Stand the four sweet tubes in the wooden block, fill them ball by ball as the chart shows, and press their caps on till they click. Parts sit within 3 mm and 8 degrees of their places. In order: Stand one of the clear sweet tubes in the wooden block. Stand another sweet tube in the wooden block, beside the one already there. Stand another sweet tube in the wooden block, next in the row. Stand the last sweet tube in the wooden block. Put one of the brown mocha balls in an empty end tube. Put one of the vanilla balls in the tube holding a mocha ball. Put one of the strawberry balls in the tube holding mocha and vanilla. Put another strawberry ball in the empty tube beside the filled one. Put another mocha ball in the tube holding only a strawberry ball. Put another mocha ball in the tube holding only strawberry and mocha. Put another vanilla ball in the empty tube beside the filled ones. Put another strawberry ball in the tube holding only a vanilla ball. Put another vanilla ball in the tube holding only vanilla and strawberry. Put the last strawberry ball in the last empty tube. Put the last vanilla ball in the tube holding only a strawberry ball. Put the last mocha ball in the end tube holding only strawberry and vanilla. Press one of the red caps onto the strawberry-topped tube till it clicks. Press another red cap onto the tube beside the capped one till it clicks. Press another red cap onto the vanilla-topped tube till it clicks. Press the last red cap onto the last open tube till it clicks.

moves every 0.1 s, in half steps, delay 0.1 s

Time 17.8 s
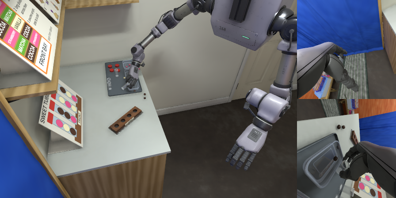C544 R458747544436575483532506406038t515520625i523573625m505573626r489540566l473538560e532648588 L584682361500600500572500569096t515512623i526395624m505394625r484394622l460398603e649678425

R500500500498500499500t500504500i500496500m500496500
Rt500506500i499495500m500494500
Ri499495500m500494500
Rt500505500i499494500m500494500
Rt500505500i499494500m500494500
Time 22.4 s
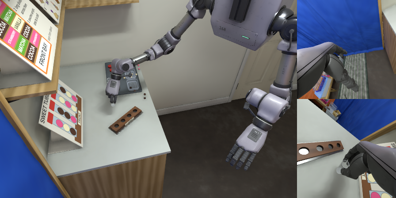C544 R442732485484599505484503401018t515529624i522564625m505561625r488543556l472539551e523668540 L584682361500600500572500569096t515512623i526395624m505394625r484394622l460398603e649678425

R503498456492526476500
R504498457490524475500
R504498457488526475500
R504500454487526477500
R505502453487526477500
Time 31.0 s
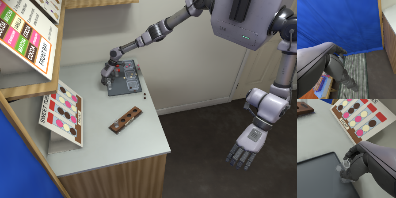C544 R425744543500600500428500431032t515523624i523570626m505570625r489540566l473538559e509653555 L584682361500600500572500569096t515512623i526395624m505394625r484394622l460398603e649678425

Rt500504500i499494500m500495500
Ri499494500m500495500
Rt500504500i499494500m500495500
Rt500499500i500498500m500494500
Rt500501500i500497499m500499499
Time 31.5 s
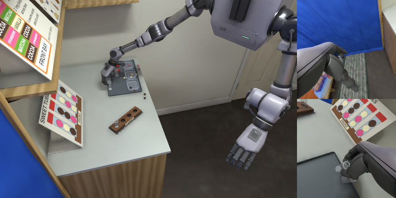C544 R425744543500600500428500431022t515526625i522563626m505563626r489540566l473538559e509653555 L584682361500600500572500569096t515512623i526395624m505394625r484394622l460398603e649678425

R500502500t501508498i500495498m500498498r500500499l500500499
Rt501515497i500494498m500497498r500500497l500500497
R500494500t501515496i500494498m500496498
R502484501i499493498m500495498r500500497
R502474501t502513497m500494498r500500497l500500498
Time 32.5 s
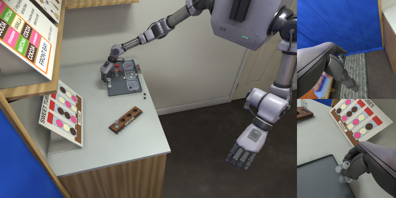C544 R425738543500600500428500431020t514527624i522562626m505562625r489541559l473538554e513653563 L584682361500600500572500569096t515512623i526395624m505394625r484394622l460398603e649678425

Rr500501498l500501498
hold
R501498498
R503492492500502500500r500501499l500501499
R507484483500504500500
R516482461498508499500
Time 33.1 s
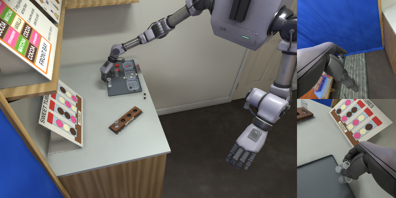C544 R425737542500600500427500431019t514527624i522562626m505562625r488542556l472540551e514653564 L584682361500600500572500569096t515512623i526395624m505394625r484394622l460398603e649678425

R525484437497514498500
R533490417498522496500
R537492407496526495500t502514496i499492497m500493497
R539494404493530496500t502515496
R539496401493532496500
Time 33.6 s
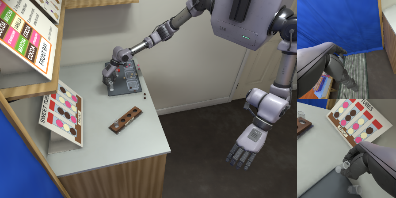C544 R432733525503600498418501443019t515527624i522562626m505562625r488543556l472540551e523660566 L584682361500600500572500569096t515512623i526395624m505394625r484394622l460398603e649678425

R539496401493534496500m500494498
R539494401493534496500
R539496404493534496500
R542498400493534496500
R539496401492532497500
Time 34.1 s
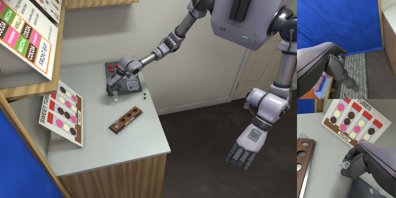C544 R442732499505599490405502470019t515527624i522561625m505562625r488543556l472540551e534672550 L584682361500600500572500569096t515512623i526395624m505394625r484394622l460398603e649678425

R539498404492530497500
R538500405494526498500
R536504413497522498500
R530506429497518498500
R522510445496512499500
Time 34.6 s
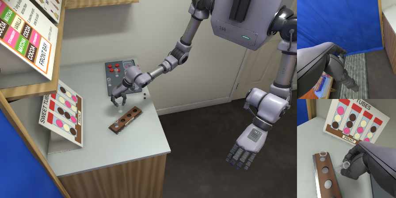C544 R452731474504599483400503496019t515527624i522561625m505562625r488543556l472540551e544678526 L584682361500600500572500569096t515512623i526395624m505394625r484394622l460398603e649678425

R514512468
R507512483500502500500
R502508494
R501504498
hold
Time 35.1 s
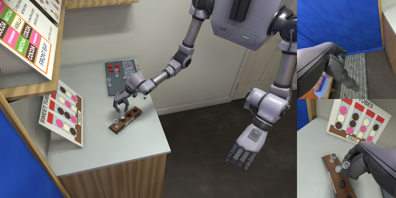C544 R455734465503598482400504502019t515527624i522561625m505562625r488543556l472540551e547678518 L584682361500600500572500569096t515512623i526395624m505394625r484394622l460398603e649678425

hold
hold
R499514494503500499500
R499526490506500499500
R501526491
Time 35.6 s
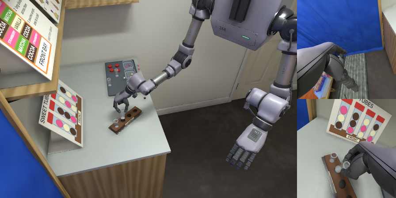C544 R455735465503598483400504502019t515527624i522561625m505562625r488543556l472540551e547678518 L584682361500600500572500569096t515512623i526395624m505394625r484394622l460398603e649678425

R501520498
R499512504
R498508506
R500506507502500501500
R501504506504500501500
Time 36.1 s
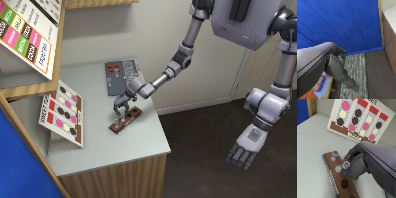C544 R455740465504599484400504502019t515527624i522561625m505562625r488543556l472540551e546677516 L584682361500600500572500569096t515512623i526395624m505394625r484394622l460398603e649678425

R501504496513500499500
R500508486520500499500
R500512481526500500500
R500514481526500500500
R500512486517500499500
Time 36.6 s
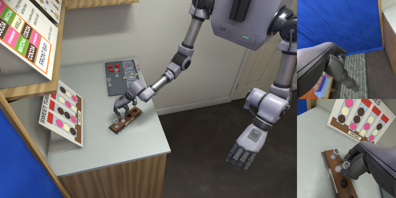C544 R455742464504600497400504502019t515527624i522561625m505562625r488543556l472540551e544676509 L584682361500600500572500569096t515512623i526395624m505394625r484394622l460398603e649678425

R500510493
R502506501
hold
hold
Rt502511497i500495499m500495498
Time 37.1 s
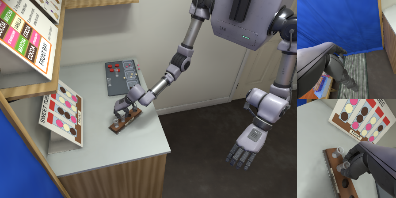C544 R455744462504600505400504502019t515527624i522561625m505562625r488543556l472540551e542674505 L584682361500600500572500569096t515512623i526395624m505394625r484394622l460398603e649678425

Rt501504499i500498499m500498499
Rt500499500i500501500m500501500
hold
Rt500499500i500501500m500501500
Ri500501500m500501500
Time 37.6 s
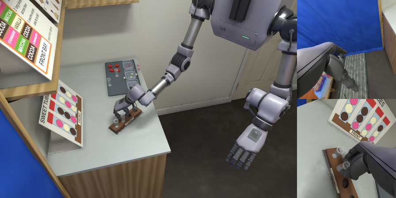C544 R455744462504600505400504502023t515526624i522563625m505564625r488543556l472540551e542674505 L584682361500600500572500569096t515512623i526395624m505394625r484394622l460398603e649678425

Rt500497500i500503500m500503500
Rt500494500i501508500m500508500r500499503l500499502
Rt500493500i501509500m500509500r500498506l500499504
Rt500496500m500506500r500497507l500499504
Rt500499500r500499506l500499505
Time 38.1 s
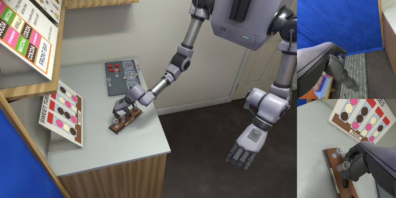C544 R455744462504600505400504502037t515520624i523571625m505572626r488541560l472539553e542674505 L584682361500600500572500569096t515512623i526395624m505394625r484394622l460398603e649678425

Rt500501500r500500504l500499504
R500498500r500500503l500499504
R500486500
R498472503
R492454519
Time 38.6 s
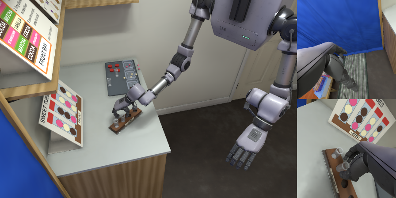C544 R455742462504600505400504502038t515520624i523573625m505573626r489540566l473538559e543674505 L584682361500600500572500569096t515512623i526395624m505394625r484394622l460398603e649678425

R485446541
R475456570499500502500
R466474595
R460490608
R460498605499500502500
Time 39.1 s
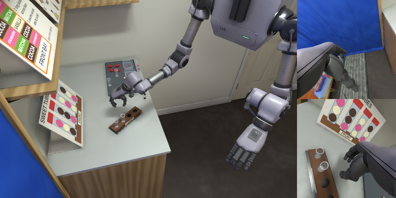C544 R450732479503600504400503502038t515520624i523573625m505573626r489540566l473538559e542677517 L584682361500600500572500569096t515512623i526395624m505394625r484394622l460398603e649678425

R460502608
R462504609497500501500
R460502608
R461502606499500502500
R461502606499500502500
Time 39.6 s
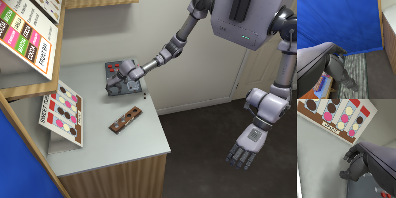C544 R439733507502600503400502502038t515520624i523573625m505573626r489540566l473538559e535674541 L584682361500600500572500569096t515512623i526395624m505394625r484394622l460398603e649678425

R460502608498500503500
R460502608
R461504606
R463504603499502502500
R464506598
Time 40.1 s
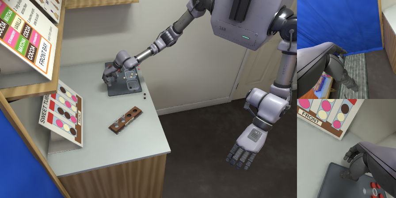C544 R429734535501600501400501502038t515520624i523573625m505573626r489540566l473538559e529666560 L584682361500600500572500569096t515512623i526395624m505394625r484394622l460398603e649678425

R470512586499500502500
R476514566
R486514539
R492512523
R497508508
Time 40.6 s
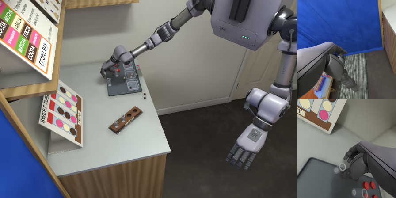C544 R423737552500600500400500502038t515520624i523573625m505573626r489540566l473538559e523660566 L584682361500600500572500569096t515512623i526395624m505394625r484394622l460398603e649678425

R499506502
R500504500500500500500
hold
hold
R500508500
R499516497
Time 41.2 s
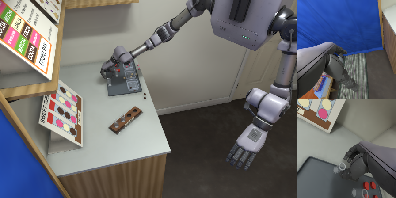C544 R423738553500600500400500502038t515520624i523573625m505573626r489540566l473538559e523660565 L584682361500600500572500569096t515512623i526395624m505394625r484394622l460398603e649678425

R499524497
R498528499
R500526500
R498518499
R500510500
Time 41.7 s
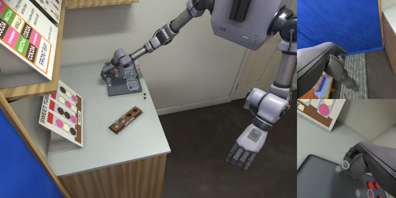C544 R423743553500600500400500502038t515520624i523573625m505573626r489540566l473538559e521662559 L584682361500600500572500569096t515512623i526395624m505394625r484394622l460398603e649678425

hold
hold
hold
Rt500502500i500498500m500498500
Rt500505500i499495500m500495500
Ri499495500m500495500
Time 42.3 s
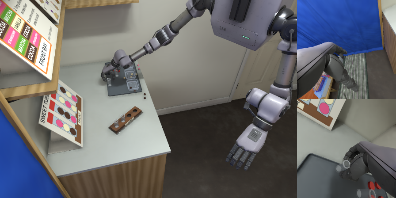C544 R423745553500600500400500502037t515520624i523573625m505573626r489540566l473538559e521662557 L584682361500600500572500569096t515512623i526395624m505394625r484394622l460398603e649678425

Rt500504500i499494500m500494500
Rt500504500i499494500m500494500
Rt500504500i499494500m500494500
Rt500504500i499494500m500494500
Rt500499500i500499500m500494500
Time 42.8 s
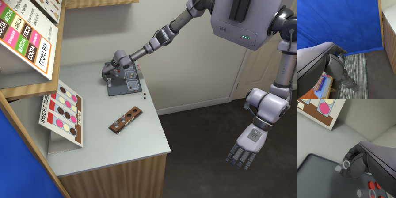C544 R423745553500600500400500502023t515526624i522564626m505564626r489540566l473538559e521662557 L584682361500600500572500569096t515512623i526395624m505394625r484394622l460398603e649678425

Rt501505499i500497499m500498499
Rt501512497i500495498m500497498r500501498l500500498
Rt501513497r500500497
Rm500497498l500500497
Ri499493498m500495498r500500497
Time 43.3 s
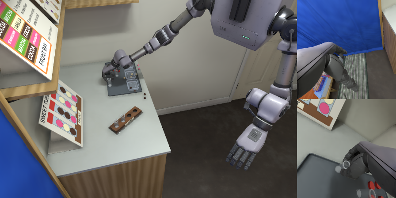C544 R423745553500600500400500502020t515527624i522563626m505562626r489540564l473538558e521662557 L584682361500600500572500569096t515512623i526395624m505394625r484394622l460398603e649678425

R500492500r500500497l500500498
R500484500l500500498
R499474502r500500497l500500498
R498470499
R500474500r500501497l500501498
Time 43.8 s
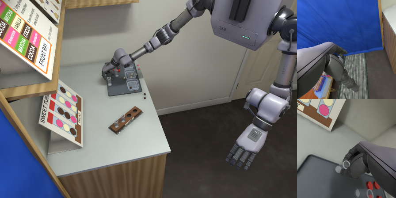C544 R423742553500600500400500502020t515527624i522563626m505562625r489540560l473538554e522662560 L584682361500600500572500569096t515512623i526395624m505394625r484394622l460398603e649678425

R500482500
hold
Rr500501499l500501498
hold
hold
R506490492r500501499
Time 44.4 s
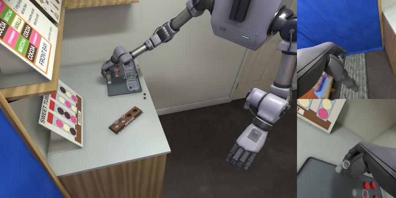C544 R423738553500600500400500502020t515527624i522563626m505562625r488542557l472540551e523660564 L584682361500600500572500569096t515512623i526395624m505394625r484394622l460398603e649678425

R510482481
R524482460497500501500
R534484438494500498500
R546490420494500498500
R551492409491500499500t501513497i499492498m500494498l500501500
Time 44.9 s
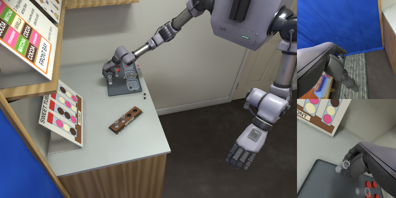C544 R427734545500600498400500502020t515527624i522563626m505562625r488543556l472540551e527661567 L584682361500600500572500569096t515512623i526395624m505394625r484394622l460398603e649678425

R553496405491500499500t501515496
R554496404491500499500i499491497
R554496404491500499500
R554496404489498498500m500493497
R553496405489498498500
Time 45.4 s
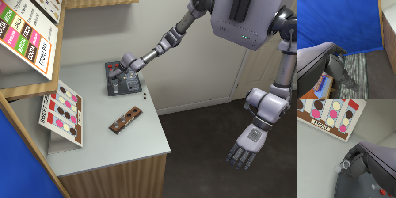C544 R441733519500600491400500503019t514528624i522563625m505562626r488543556l472541551e537669561 L584682361500600500572500569096t515512623i526395624m505394625r484394622l460398603e649678425

R553496405489500498500t502513497i499493498m500494498
R554498404491500499500t502511497m500495498
R553498405491500499500i500494498m500496498
R552500407491500499500
R550502413494500498500
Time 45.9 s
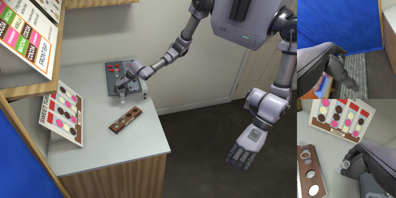C544 R454731494501599483400501502019t515527624i522563625m505561625r488543556l472541551e548677546 L584682361500600500572500569096t515512623i526395624m505394625r484394622l460398603e649678425

R541506427494498498500
R531510442
R518512466
R509512482
R503508492
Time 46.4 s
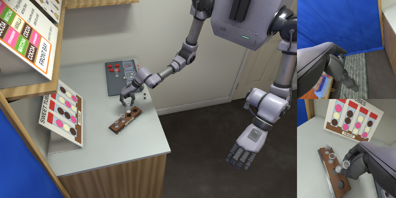C544 R464733477502598479400502502019t515528624i522563625m505562625r488543556l472541551e556680532 L584682361500600500572500569096t515512623i526395624m505394625r484394622l460398603e649678425

R501506498
hold
hold
hold
R499514497
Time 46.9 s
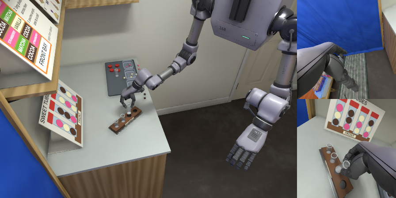C544 R464735476502598479400502502019t515528624i522563625m505562625r488543556l472541551e556681531 L584682361500600500572500569096t515512623i526395624m505394625r484394622l460398603e649678425

R502526494
R502528494
R500520500
R499514504
R500508507
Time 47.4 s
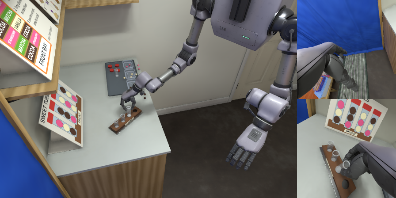C544 R464740475502598479400502502019t515528624i522563625m505562625r488543556l472541551e556681529 L584682361500600500572500569096t515512623i526395624m505394625r484394622l460398603e649678425

R500504507502502501500
R501504506504502501500
R501504496512500500500
R500506488520500499500
R499510480526500500500t500510498
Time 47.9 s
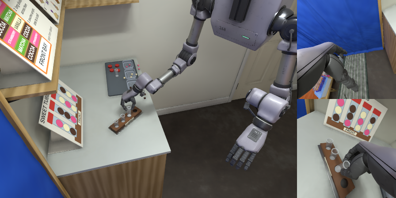C544 R465741476502599484400502502019t515528624i522563625m505562625r488543556l472541551e556681528 L584682361500600500572500569096t515512623i526395624m505394625r484394622l460398603e649678425

R499514480526500500500
R500512486517500499500
R499508494507500500500
hold
R500502500
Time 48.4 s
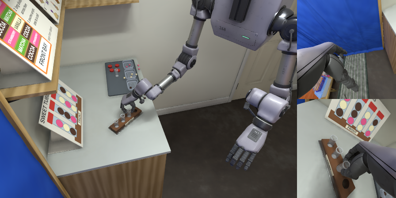C544 R464744473502600500400502503020t514527624i522563625m505562625r488543556l472541551e554680518 L584682361500600500572500569096t515512623i526395624m505394625r484394622l460398603e649678425

hold
hold
Rt501508498i500495499m500497499
Rt500503500i500498500m500499500
Rt500499500i500501500m500501500
hold
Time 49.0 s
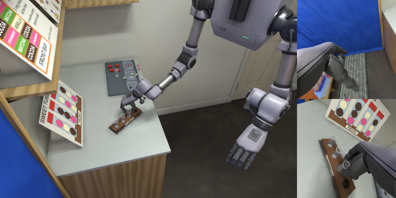C544 R464744473502600500400502503021t514527625i522563626m505562626r488543556l472541551e554680518 L584682361500600500572500569096t515512623i526395624m505394625r484394622l460398603e649678425

Rt500499500i500501500m500501500
Ri500501500m500501500
Rt500497500i500503500m500503500
Rt500494500i501507500m500508500r500499503l500499502
Rt501494500i501508500m500509500r500498506l501498505
Rt501497500r500498508l501497505
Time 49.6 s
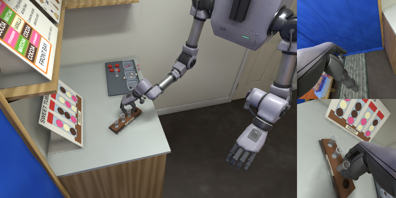C544 R464744473502600500400502503029t514523625i522567626m505567625r488542556l472540551e554680518 L584682361500600500572500569096t515512623i526395624m505394625r484394622l460398603e649678425

Rr500499506l500498506
Rr500499504
R500498500
R500488500r500500502l500500501
R501474503
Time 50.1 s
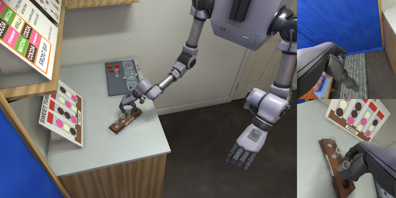C544 R464744473502600500400502503038t515520625i523573626m505573625r489540565l473537559e554680518 L584682361500600500572500569096t515512623i526395624m505394625r484394622l460398603e649678425

R496456514
R490446534
R480456563500502500500
R475474589500504500500
R469488604
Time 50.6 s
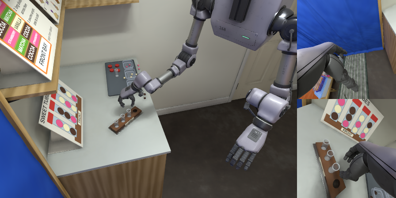C544 R462734480502600499400502503038t515520625i523573626m505573625r489540566l473537559e554680525 L584682360500600500572500569096t515512623i526395624m505394625r484394622l460398603e649678425

R468496606500504500500
R468500603500504500500
R471502603500504500500
R471502603502504501500
R468502606502504501500
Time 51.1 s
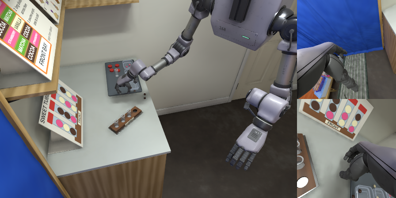C544 R455733507502600499400502507038t515520625i523573626m505573625r489540566l473537559e547676551 L584682361500600500572500569096t515512623i526395624m505394625r484394622l460398603e649678425

R469502602500504500500
R469502604500504500500
R470502607502504501500
R469502604501504503500
R469502604499504502500
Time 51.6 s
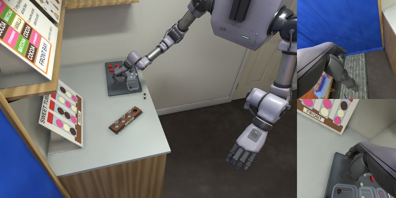C544 R447733535501600500401501510038t515520625i523573626m505573625r489540566l473537559e540664573 L584682361500600500572500569096t515512623i526395624m505394625r484394622l460398603e649678425

R469502604500504500500
R469502604502504501500
R469502602502504501500
R470504600500504500500
R473506592500504500500
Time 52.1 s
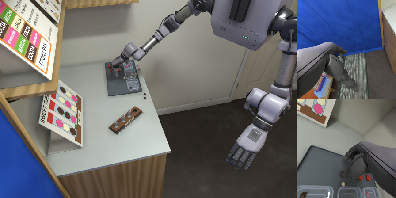C544 R439734563500600500401500514038t515520625i523573626m505573625r489540566l473537559e533652585 L584682361500600500572500569096t515512623i526395624m505394625r484394622l460398603e649678425

R478512577
R484514557501502503500
R490514534
R495512518
R498510506
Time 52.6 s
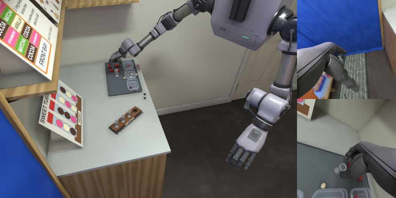C544 R434736580500600500401500516038t515520625i523573626m505573625r489540566l473537559e530649585 L584682361500600500572500569096t515512623i526395624m505394625r484394622l460398603e649678425

R499506502
hold
hold
hold
R500508500
